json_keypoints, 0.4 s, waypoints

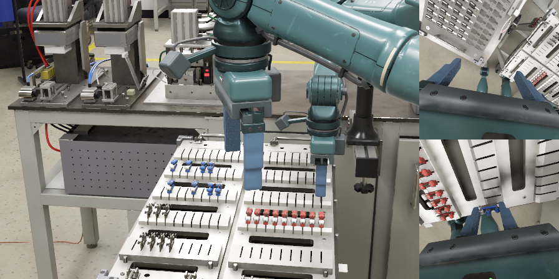R 270 -266 849, 0 0 -100, -32 -95 0, 39. L 530 174 1118, 0 0 -100, 0 -100 0, 110. Base. Camera 681 889 1432, -14 -92 -37, -99 16 -2
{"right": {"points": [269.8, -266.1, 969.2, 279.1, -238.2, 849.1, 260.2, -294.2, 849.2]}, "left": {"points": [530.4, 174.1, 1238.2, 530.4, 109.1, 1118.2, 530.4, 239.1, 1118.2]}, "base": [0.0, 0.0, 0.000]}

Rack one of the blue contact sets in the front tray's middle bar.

{"right": {"points": [262.5, -271.4, 966.2, 265.6, -262.1, 846.2, 259.2, -281.1, 846.3]}, "base": [-0.1, -0.1, 0.000]}
